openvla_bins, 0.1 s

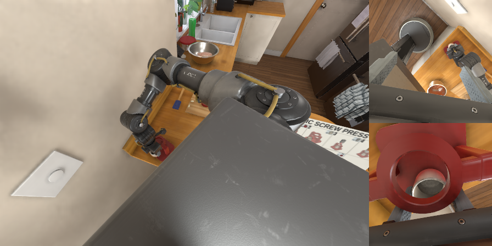R -170 158 697, 1 54 84, 80 50 -33, 55. L -253 34 117, 0 54 84, -11 -84 54, 110. Base. Head -49 57. Camera 1628, 0 -54 -84

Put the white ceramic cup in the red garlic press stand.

128 128 128 128 128 128 163 128 128 128 128 128 128 255 128 128 128 128 128
